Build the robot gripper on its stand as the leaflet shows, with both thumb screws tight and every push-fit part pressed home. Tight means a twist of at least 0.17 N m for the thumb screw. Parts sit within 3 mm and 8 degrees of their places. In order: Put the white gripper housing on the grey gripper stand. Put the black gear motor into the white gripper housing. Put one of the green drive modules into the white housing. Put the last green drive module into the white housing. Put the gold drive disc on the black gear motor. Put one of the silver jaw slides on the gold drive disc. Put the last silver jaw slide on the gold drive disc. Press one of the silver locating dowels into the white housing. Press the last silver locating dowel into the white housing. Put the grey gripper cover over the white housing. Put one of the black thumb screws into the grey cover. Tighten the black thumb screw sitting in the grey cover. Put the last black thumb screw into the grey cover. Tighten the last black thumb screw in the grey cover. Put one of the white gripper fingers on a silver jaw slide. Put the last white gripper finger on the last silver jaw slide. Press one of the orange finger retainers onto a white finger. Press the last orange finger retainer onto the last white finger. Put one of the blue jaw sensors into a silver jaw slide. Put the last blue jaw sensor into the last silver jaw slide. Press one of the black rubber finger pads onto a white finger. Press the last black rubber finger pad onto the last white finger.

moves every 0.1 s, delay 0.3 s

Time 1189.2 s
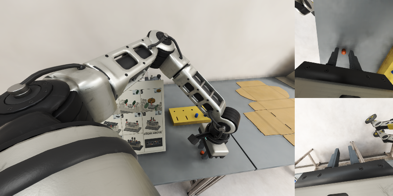C542 R647570207500600500401500485028e601523152 L558623302500600500500500600032e508530337 E552541

L500500500500500500468
hold
hold
hold
hold
hold
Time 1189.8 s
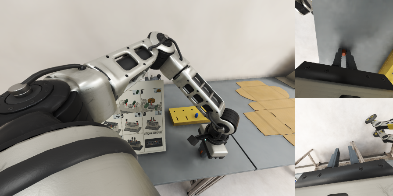C542 R647570207500600500401500485028e601523152 L558624302500600500500500600013e508531337 E552541

L499491502
L497482507
L490477521500499500500
L482477537e465483516
L477480548499499500500e456484517
L474483554500498500500e455488514
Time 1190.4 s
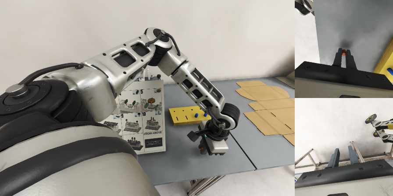C542 R647570207500600500401500485028e601523152 L557619304500600500500500600013e506529338 E552541

L473484555500498500500
L474484556
L474485556500498501500
L474485555e463505503
L474484556501498500500
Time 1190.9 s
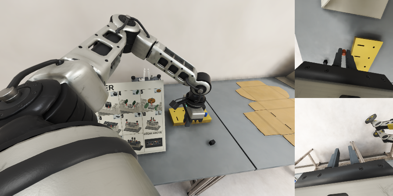C542 R647570207500600500401500485028e601523152 L544609332501600500497500600013e483522346 E552541

L473485556
L474484556500499500500
L474484556500499501500
L474484556
L474485555501499500500
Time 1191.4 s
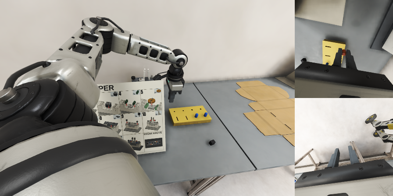C542 R647570207500600500401500485028e601523152 L530600362500600500494500600013e464523347 E552541

L474485555501498500500
L475485554
L479488548501499500500
L482493540501499500500
L488500527
